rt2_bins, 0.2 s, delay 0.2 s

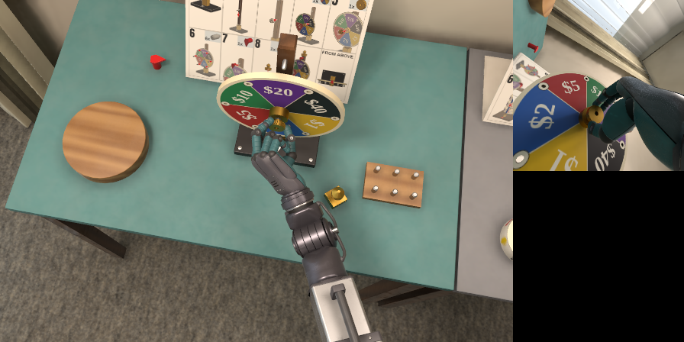R 810 115 230, 96 -28 0, 26 88 41, 26, tips 14 27 121, 23 68 123, 6 67 122, -9 30 74, -17 31 65. Base. Camera 422 195 1131, 32 -3 -95, -11 -99 0

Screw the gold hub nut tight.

0 128 128 128 210 105 123 226 128 128 128 128 128 128 128 129 129 128 127 126 128 128 127 128 128 128
